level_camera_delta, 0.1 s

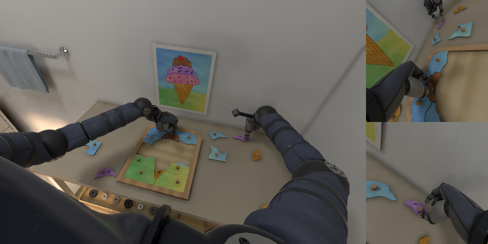R 322 608 588, 0 100 -1, 25 1 97, 11, tips 15 28 124, 15 66 125, 7 44 74, -10 40 66, -22 39 59. L -38 625 587, 2 100 2, -84 3 -55, 3, tips 15 -35 125, 16 -59 126, 7 -45 63, -10 -43 56, -22 -42 51. Base. Camera 656, 2 68 73, 100 -4 0

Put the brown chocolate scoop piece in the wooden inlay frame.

R500500500500500500499t500501500i500500500m500499500r500500500l500500500 L500500500500500500504t500503500i500496500r500500500l500500500 B500500500
